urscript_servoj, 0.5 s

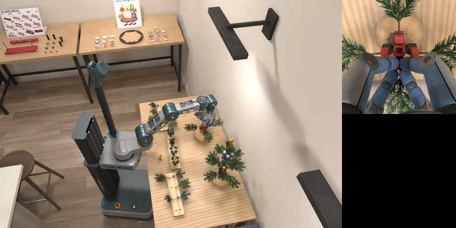R joints -21 0 40 56 -4 84 -33, 663 243 171, 0 1 -100, 52 85 1, 9, tips 0 -14 158, 14 0 157, 0 14 157, -14 0 158. Torso joints 594. Base. Camera 499 -900 1665, -6 63 -77, 100 9 -1
servoj([-0.3704, -0.0011, 0.6917, 0.9774, -0.0704, 1.4681, -0.5837])
rq_move(241)
set_thumb([0.000, -0.014, 0.158])
set_index([0.014, 0.000, 0.157])
set_middle([0.000, 0.014, 0.157])
set_ring([-0.014, 0.000, 0.158])
set_torso([0.594])
set_base([0.000, 0.000, 0.0000])

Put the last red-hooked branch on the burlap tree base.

servoj([-0.3711, -0.0009, 0.6935, 0.9634, -0.0738, 1.4854, -0.5803])
rq_move(211)
set_thumb([0.000, -0.021, 0.157])
set_index([0.024, 0.000, 0.157])
set_middle([0.000, 0.026, 0.158])
set_ring([-0.023, 0.000, 0.157])
set_base([0.000, 0.000, -0.0002])
